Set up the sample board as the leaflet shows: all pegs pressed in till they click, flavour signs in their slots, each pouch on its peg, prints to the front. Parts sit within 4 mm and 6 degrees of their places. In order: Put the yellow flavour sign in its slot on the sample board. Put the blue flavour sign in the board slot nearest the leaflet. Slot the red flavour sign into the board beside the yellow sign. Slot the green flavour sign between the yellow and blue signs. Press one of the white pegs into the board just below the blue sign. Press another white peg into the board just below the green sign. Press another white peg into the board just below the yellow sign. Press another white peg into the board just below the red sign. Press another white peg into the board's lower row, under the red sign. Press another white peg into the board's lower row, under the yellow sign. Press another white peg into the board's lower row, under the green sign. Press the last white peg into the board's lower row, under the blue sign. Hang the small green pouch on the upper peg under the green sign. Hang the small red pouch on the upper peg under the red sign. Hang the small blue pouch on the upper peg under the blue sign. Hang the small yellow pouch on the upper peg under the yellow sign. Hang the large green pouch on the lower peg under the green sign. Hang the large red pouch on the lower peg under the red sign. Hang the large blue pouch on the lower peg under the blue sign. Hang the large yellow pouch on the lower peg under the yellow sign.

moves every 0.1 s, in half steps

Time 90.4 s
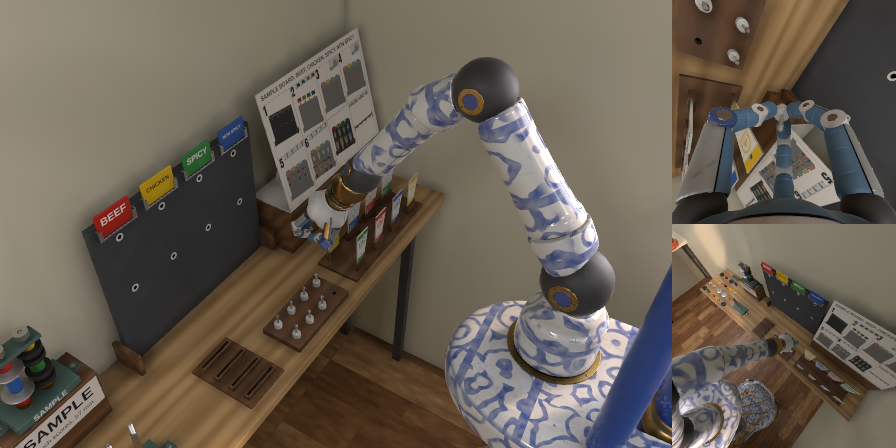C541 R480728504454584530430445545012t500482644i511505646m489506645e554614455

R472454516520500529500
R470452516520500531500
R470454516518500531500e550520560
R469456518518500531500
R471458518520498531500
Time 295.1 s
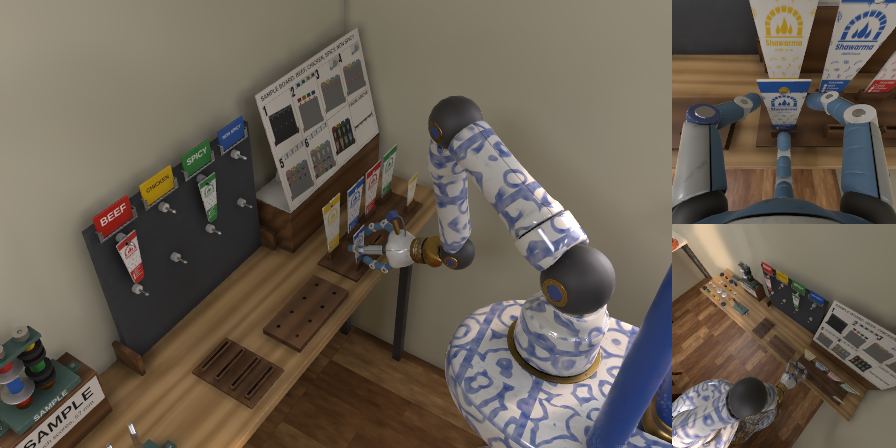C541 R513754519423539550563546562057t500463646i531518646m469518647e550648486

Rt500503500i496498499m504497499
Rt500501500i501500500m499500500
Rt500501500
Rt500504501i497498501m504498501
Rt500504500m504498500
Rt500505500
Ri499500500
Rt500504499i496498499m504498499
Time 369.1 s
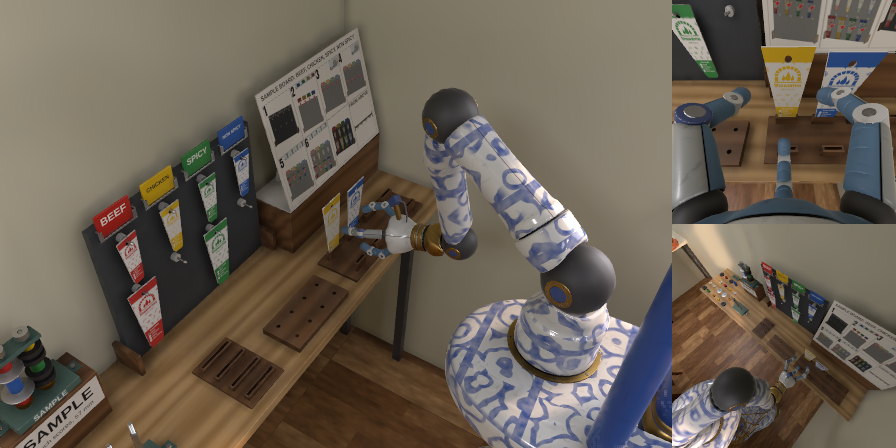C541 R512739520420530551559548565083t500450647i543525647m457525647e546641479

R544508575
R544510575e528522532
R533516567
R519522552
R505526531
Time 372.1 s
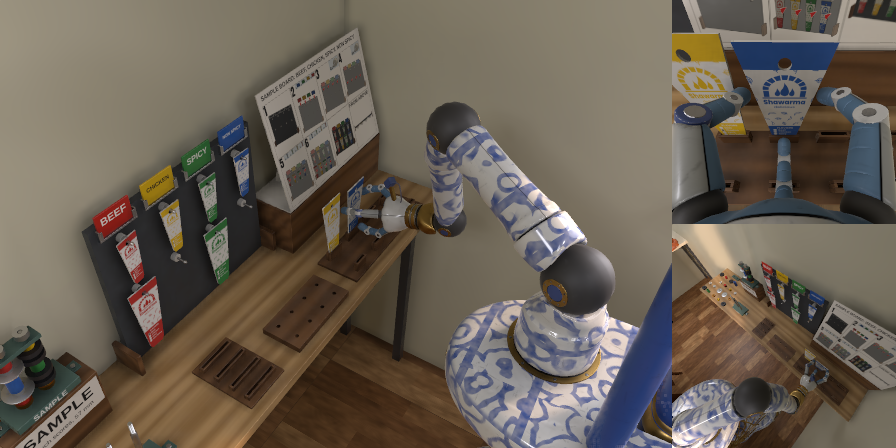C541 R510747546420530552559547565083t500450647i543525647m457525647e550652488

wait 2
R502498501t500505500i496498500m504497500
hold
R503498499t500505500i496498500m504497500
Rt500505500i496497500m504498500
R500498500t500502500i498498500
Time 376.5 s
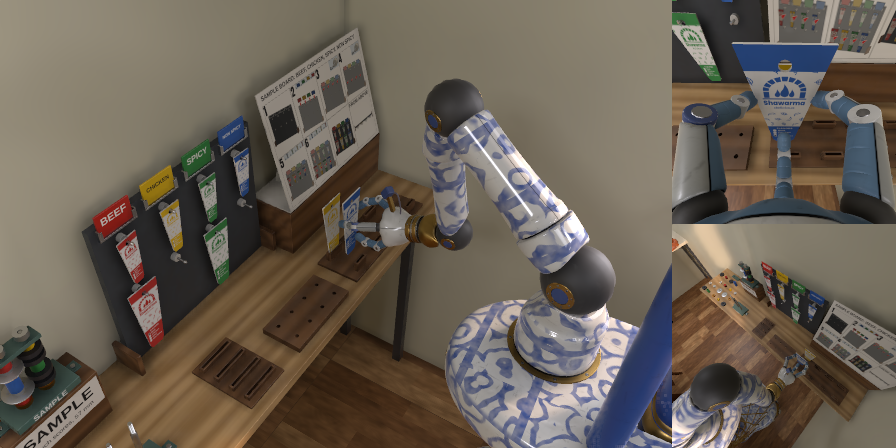C541 R508734517421534551562546564065t500458647i536522647m467519646e545633472

R461500444i498497499m499501500
R461500444t500502500i499497500m498501500e470496468
R461500444i499498500
R459502443
R455504448
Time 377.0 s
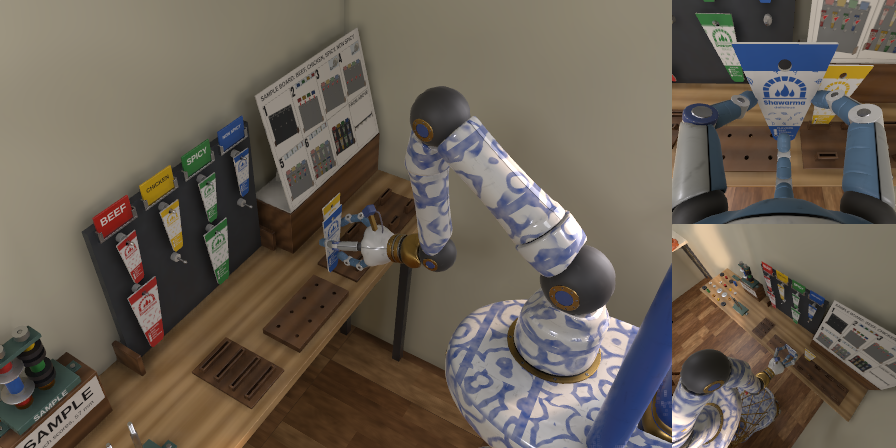C541 R496734501421534551561546564067t500458647i537522647m466520646e539632464

R451508457
R443512480i499498500
R438516504t500501500e476514482
R440518523m499501501
R446518533m499501500
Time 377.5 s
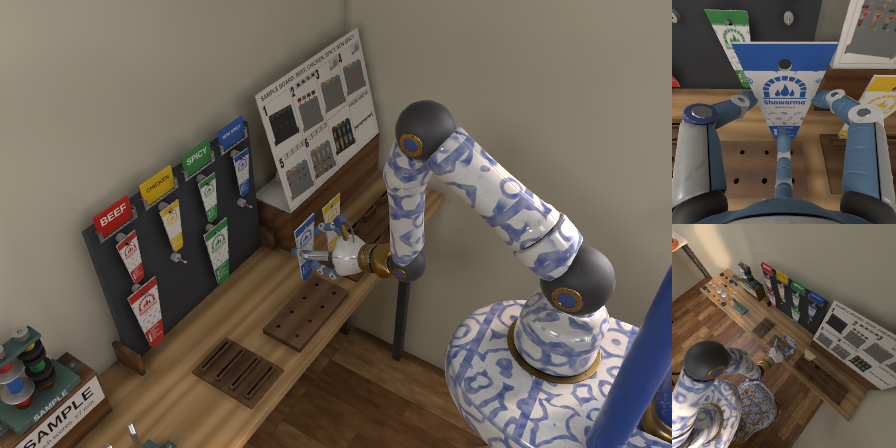C541 R481738500421534551561546564068t500458647i537522647m465520647e533635459

R450516539
R449518541
R449518543t500502499i497498499m501499500
R449518543t500503499i496497499m502499500
R449518543t500504499m503498500e486528506
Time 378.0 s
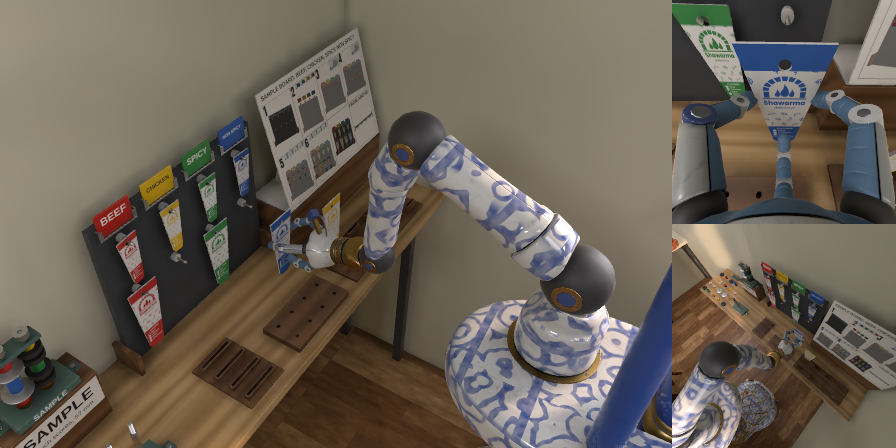C541 R467743510421534551561546564066t500458647i536522646m466520646e530642463

R449516541i496496500
R453510537i497496500m501499500
R459504531t500503500i498496500
R469500524t500502500i499497500m499501500
R479498519m498501500
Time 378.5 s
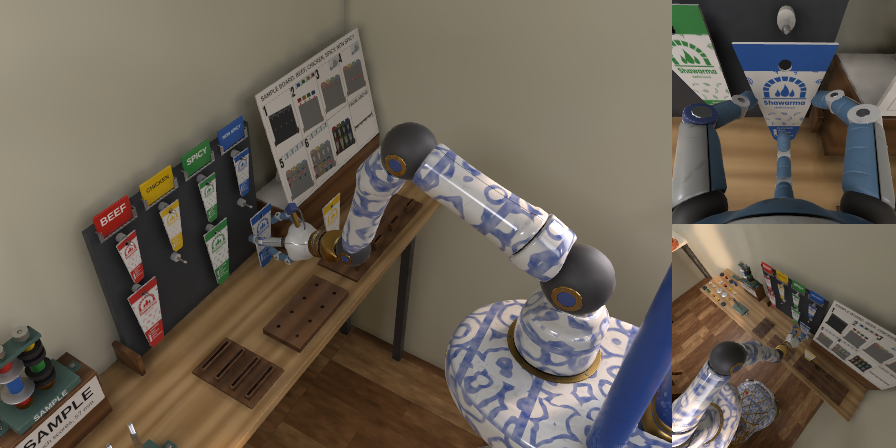C541 R456745518421534551561546564065t500458647i537522647m467519646e528648464

R491498510
R497498503i499498499
Rm499501500
Rt500501499
Rt500501500
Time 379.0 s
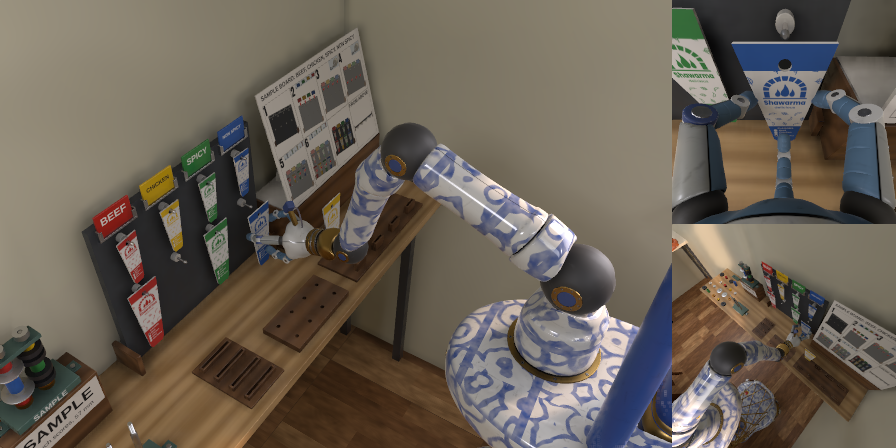C541 R455745519421534551561546564067t500458647i537522646m465520646e528649464

R499496502t500502500i497497500
R497492503t500504500i496496500m502499500
R495490503i495496499
R495490503498500499500i496496499
R495490503t500503499i497497499
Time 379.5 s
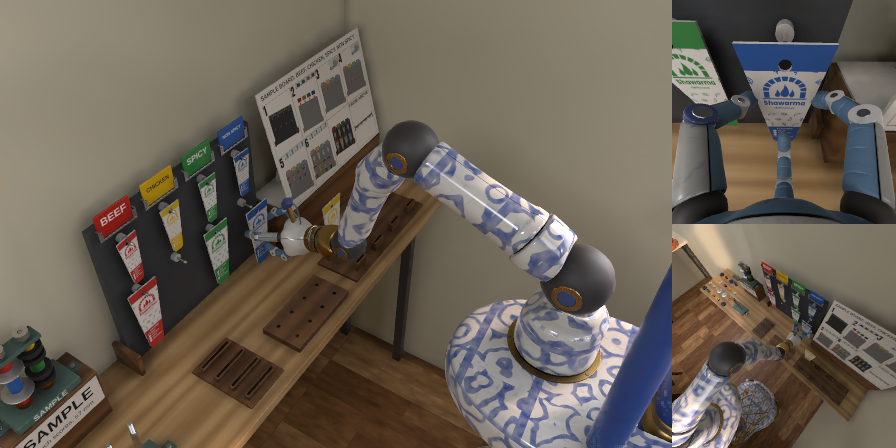C541 R454743520421534551562546564065t500459647i536522646m467519646e528648464

R494490505t500502499i498497500m499500500
R492492504i499497500
R492494504
R492496504m499501500
R492498506t500502500
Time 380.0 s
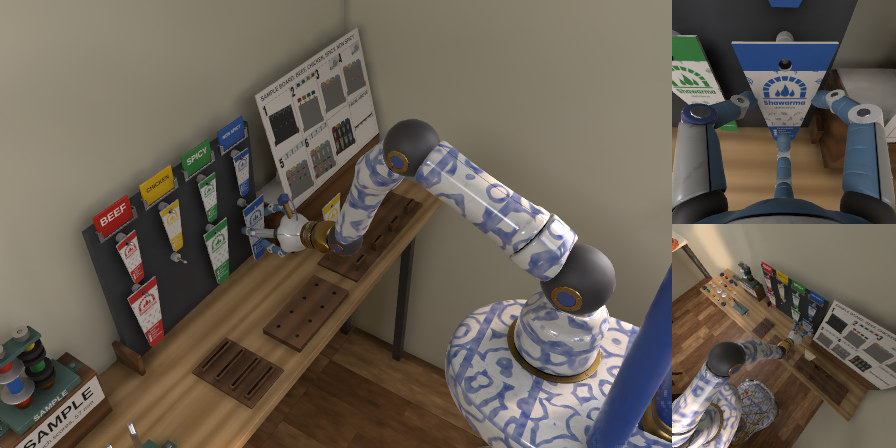C541 R452741521421534551562546564066t500458646i537522647m466520646e528647464

R492500506t500503500i497497499m501500500
R492500506i496496499m502499500
R490498505
R490500505m501499500
R492500506i498497500m499500500
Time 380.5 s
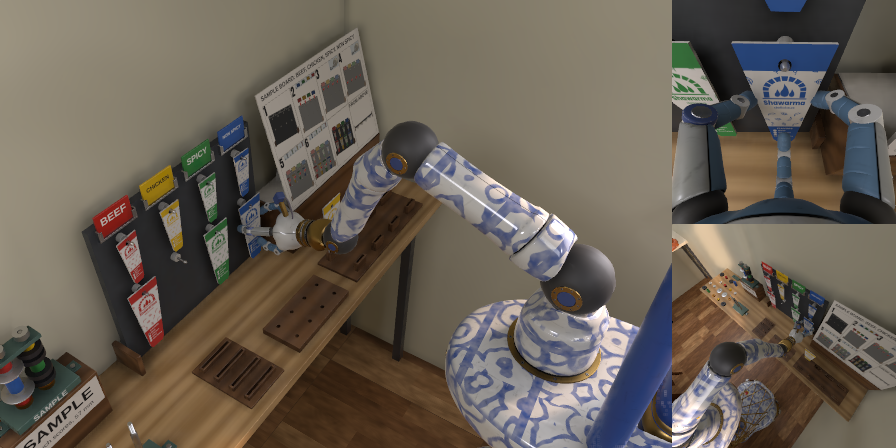C541 R449741522421534551562546564065t500458647i536522646m467519646e528648465

R492500506t500502500i499497500
R494502505i499498500m498501500
R495504503
R497502503
hold
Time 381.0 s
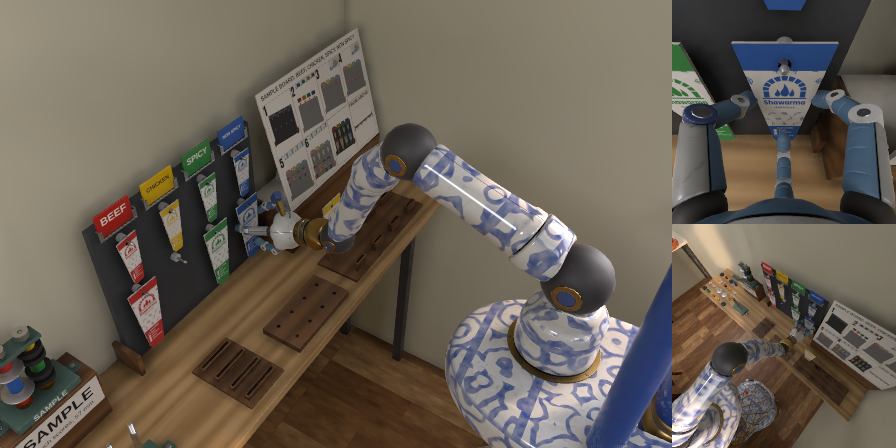C541 R448742524421534551562546564067t500458647i537522647m465520646e528649465

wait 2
Rt500501500i499499500
Rt500499500i500500501
Ri501500500m499501500
Rt500498500i502501500m498501500
Rt500498500i502501499m497502500
Rt500497500i503502500m497502500
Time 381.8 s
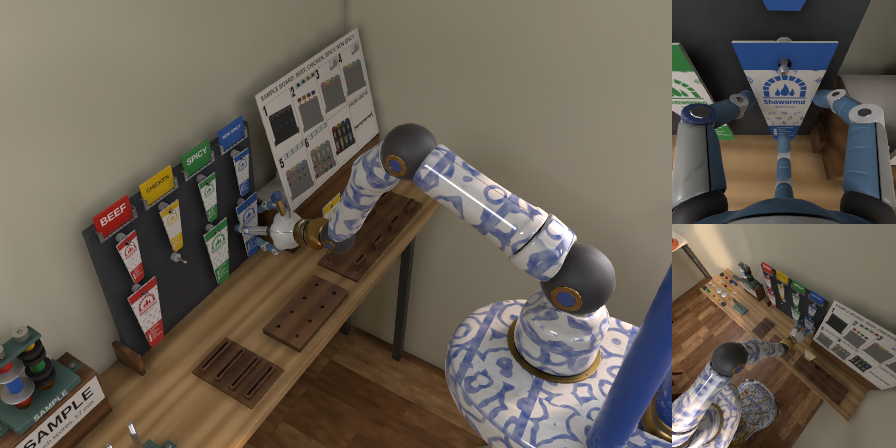C541 R448742524421534551562546564071t500456647i539523647m464521646e528649465

Rt500494500i505503500m493504500
Ri503502500
hold
hold
hold
hold
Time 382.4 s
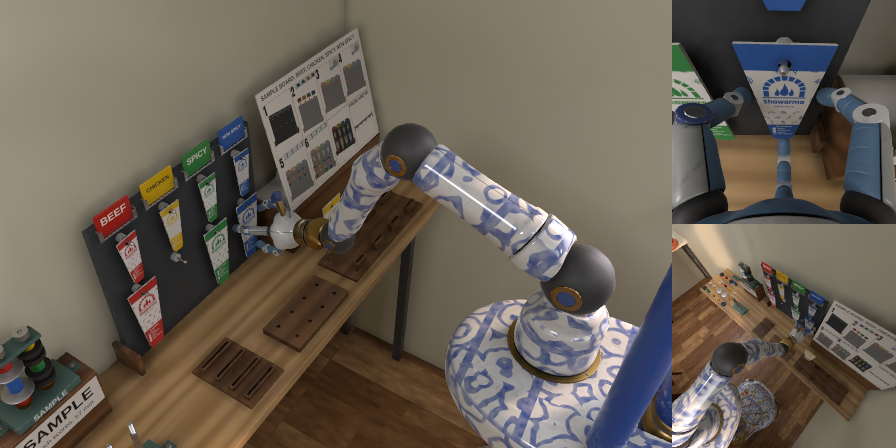C541 R448742524421534551562546564082t500451647i542525647m457524646e528649465

R503500497
R508500494
R514500490
R521498488e499490491
R528500484
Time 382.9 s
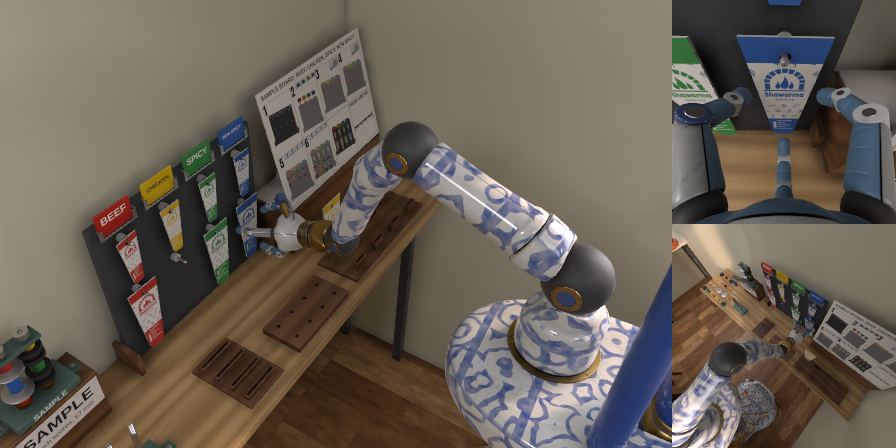C541 R451742522421534551561546564082t500451647i542525647m457525646e528648464

R532500479
R531500480
R529500482
R521502488
R510500495
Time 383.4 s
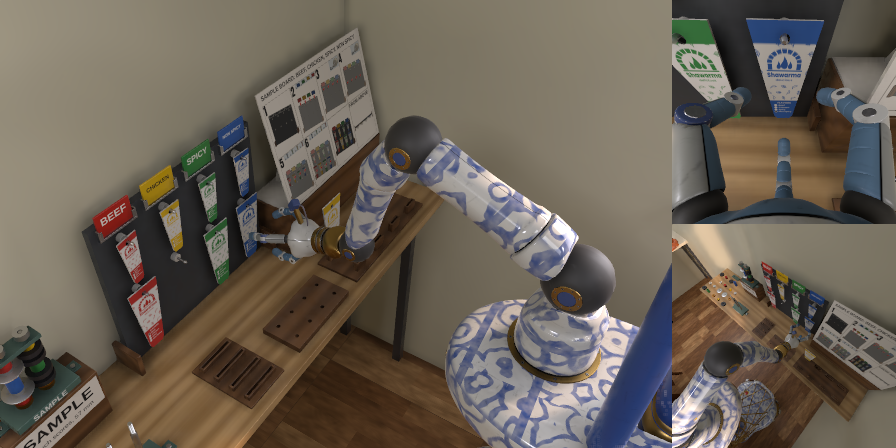C541 R458742517421534551562546564082t500451647i542525647m457525646e529645464

hold
hold
hold
R509498492
R519496485
R535494475498500499500
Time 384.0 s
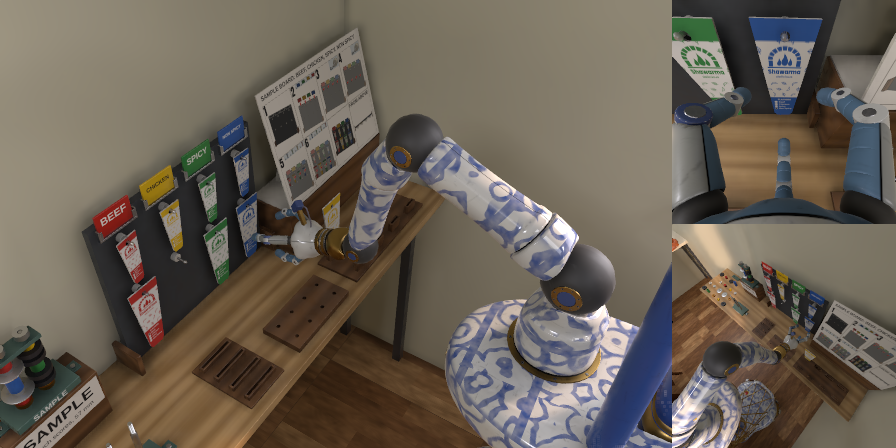C541 R460742516421534551562546564082t500451647i542525647m457525646e530643463

R548494469
R559492460499500497500e510472488
R564492455497500497500
R567492454
R568492456498500499500
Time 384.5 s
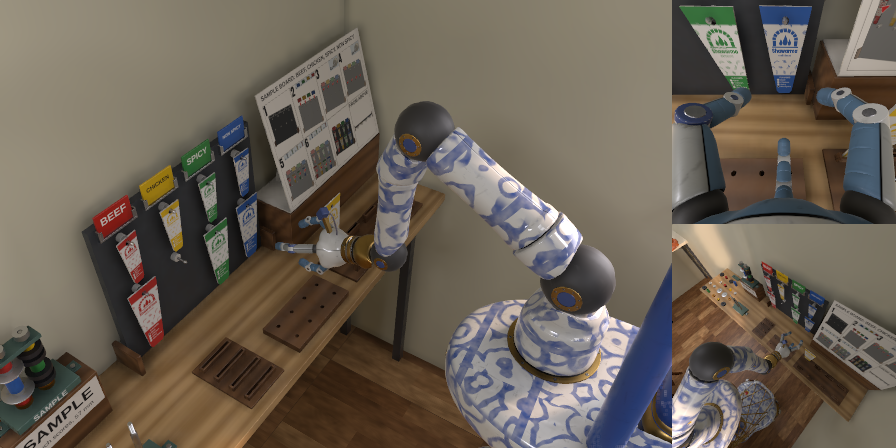C541 R476740505422537550562547563082t500450647i542525647m457525646e533636461

R571492461497500497500e512480495
R572492470
R575498496
R571502527498498499500
R563504551
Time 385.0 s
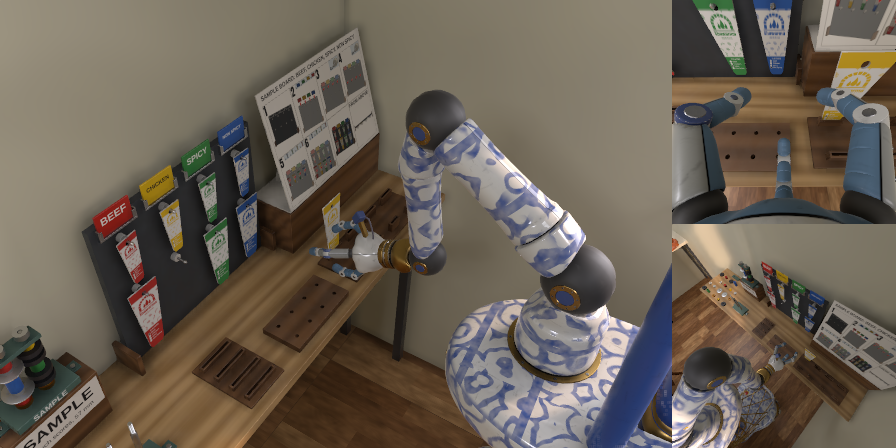C541 R495739502422539549563547562082t500450647i542525647m457525646e538633465

R553504565500500500500e528508538
R545506571
R541508570
R531514560
R519522548
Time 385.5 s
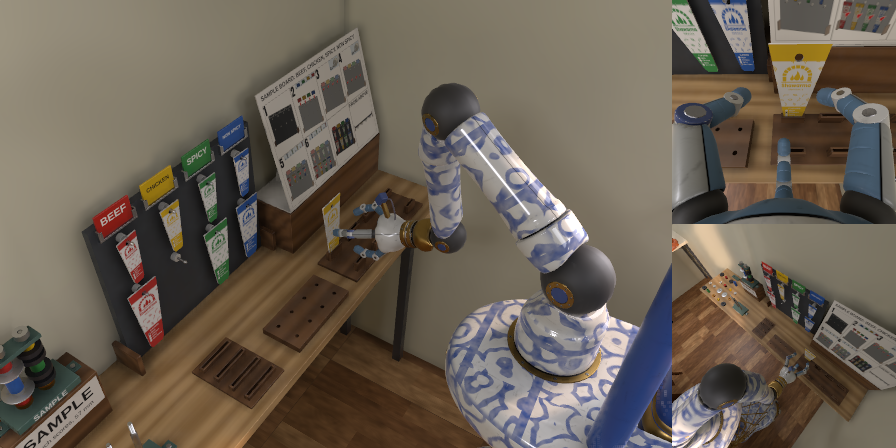C541 R507741519422539549563547562082t500450647i542525647m457525646e545636475

R504528528e495530517
R496526513
hold
R498504499
hold
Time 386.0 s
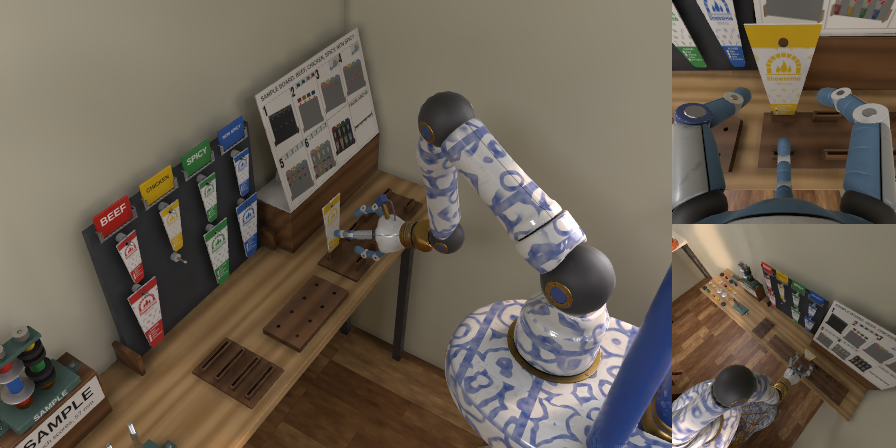C541 R507746523422539549563547562082t500450647i542525647m457525646e544642478

hold
hold
R497500503
R492500504
R492500506
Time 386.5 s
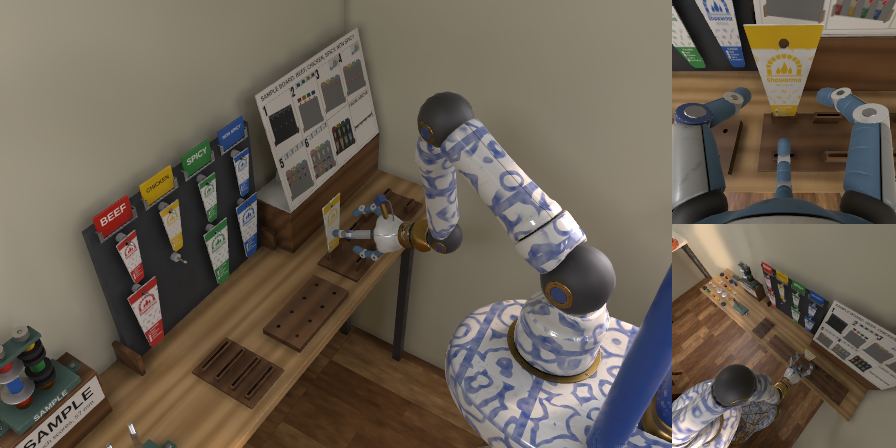C541 R505746523422539549563547562082t500450647i542525647m457525646e544642478

R492500506
R492500506502500501500
R490500505
R490500505
R492500506
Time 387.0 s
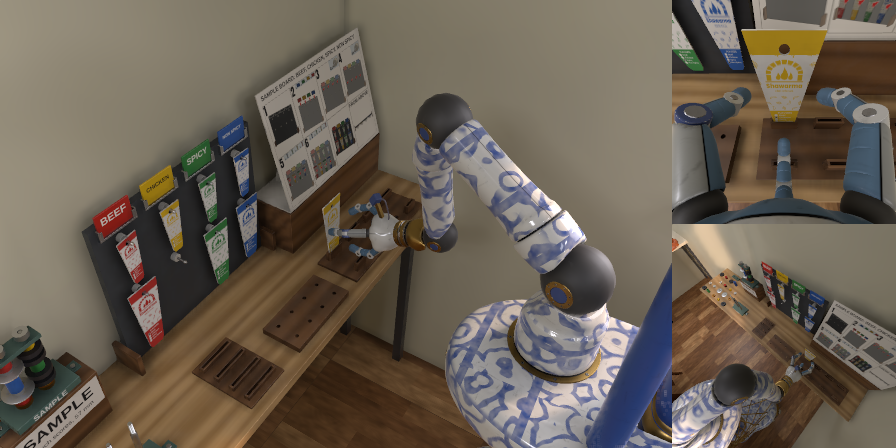C541 R503746525422538550563546562082t500450647i542525647m457525646e543642478

R492500506
R492500506
R492500504
R492502504
R492502506
